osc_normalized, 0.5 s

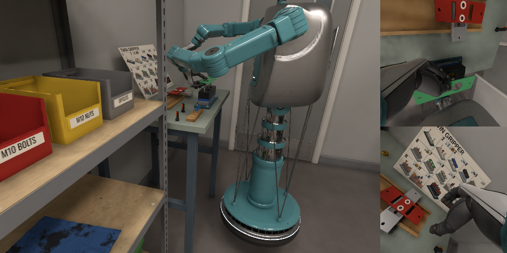R 513 -227 1011, 0 1 -100, 99 -17 0, 70, tips 15 4 124, 24 89 125, 7 89 125. L 376 -16 973, -83 -53 -14, -18 2 98, 0, tips 18 -40 124, 27 -51 124, 6 -50 125. Base. Camera 294 1220 1210, 11 -92 -37, -99 -13 3

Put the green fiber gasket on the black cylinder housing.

[0.000, 0.000, 0.000, 0.000, 0.000, 0.000, -0.46, 0.000, 0.000, 0.000, 0.000, 0.000, 0.000, 0.000, 0.000, 0.000, 0.000, 0.001, -0.033, 0.000, 0.000, 0.000, 1.00, 0.000, 0.000, 0.000, 0.006, 0.001, 0.001, 0.000, 0.000, 0.000, 0.000, 0.000, 0.000]
